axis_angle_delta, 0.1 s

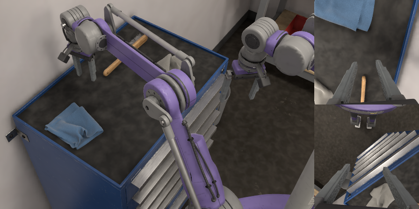R 286 32 1138, 4 4 -100, 0 100 4, 80. L 539 468 1044, 4 -1 -100, 57 82 1, 44. Camera -391 416 1974, 63 -13 -77, -18 -98 2

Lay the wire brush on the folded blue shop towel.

right position: 0.0 0.0 0.0
left position: 3.7 -3.8 0.1; rotation: 0.03 -0.27 -0.96 2.6
